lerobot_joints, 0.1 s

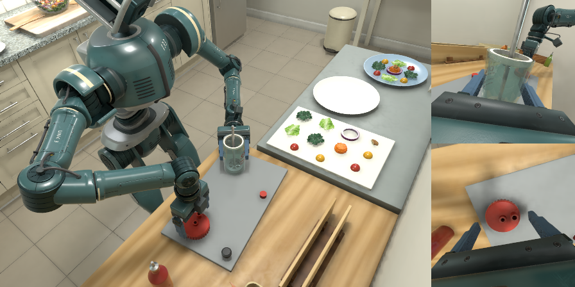R joints 96 55 -111 112 -93 74 -125, 418 -245 918, 0 0 -100, -2 100 0, 104. L joints 15 42 -55 117 -48 0 -97, 403 -1 947, 53 -85 0, -85 -53 -1, 71. Torso joints 420. Base. Camera 791 -590 1715, -43 56 -71, 83 55 -7
{"right_j1.pos": 96.5, "right_j2.pos": 55.3, "right_j3.pos": -111.0, "right_j4.pos": 111.9, "right_j5.pos": -92.6, "right_j6.pos": 74.2, "right_j7.pos": -125.1, "right_grip.pos": 94, "left_j1.pos": 15.0, "left_j2.pos": 41.8, "left_j3.pos": -54.7, "left_j4.pos": 117.4, "left_j5.pos": -47.9, "left_j6.pos": 0.2, "left_j7.pos": -96.8, "left_grip.pos": 64, "t1.pos": 420.0, "forward.pos": 0.0, "left.pos": 0.0, "turn_left.pos": 0.0}

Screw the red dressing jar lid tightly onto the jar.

{"right_j1.pos": 96.2, "right_j2.pos": 55.6, "right_j3.pos": -111.1, "right_j4.pos": 112.2, "right_j5.pos": -93.2, "right_j6.pos": 73.6, "right_j7.pos": -124.9, "right_grip.pos": 89, "left_j1.pos": 15.0, "left_j2.pos": 41.8, "left_j3.pos": -54.7, "left_j4.pos": 117.4, "left_j5.pos": -47.9, "left_j6.pos": 0.3, "left_j7.pos": -96.8, "left_grip.pos": 50, "t1.pos": 420.0, "forward.pos": 0.0, "left.pos": 0.0, "turn_left.pos": 0.0}
